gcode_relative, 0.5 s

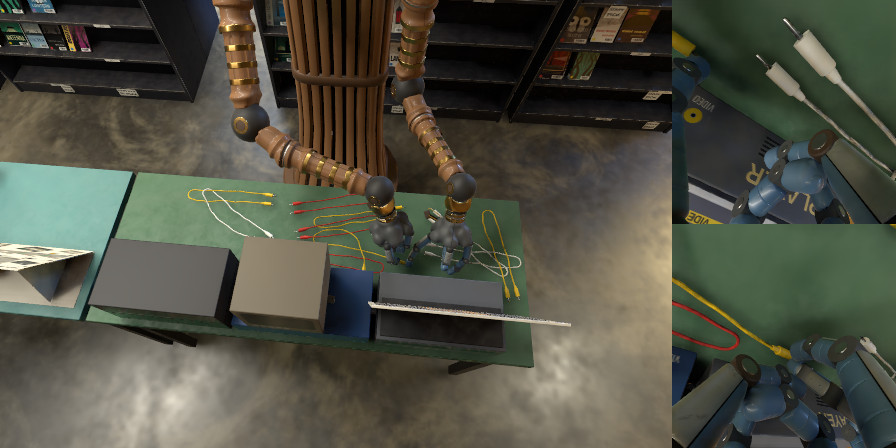R 635 247 845, 27 29 -92, 13 94 33, 0, tips 0 17 153, 23 0 179, 0 -24 111, -22 -1 179. L 670 394 829, 59 -2 -81, -79 15 -59, 0, tips 0 -14 159, 107 0 179, 0 24 113, -20 0 179. Base. Camera 1098 121 2061, -41 -6 -91, -9 100 -3

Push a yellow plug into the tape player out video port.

T1 M100 (thumb) 0.0 0.2 0.2
T2 G91 G1 X-0.2 Y-1.1 Z-2.5
T2 M100 (index) -1.3 0.9 0.3
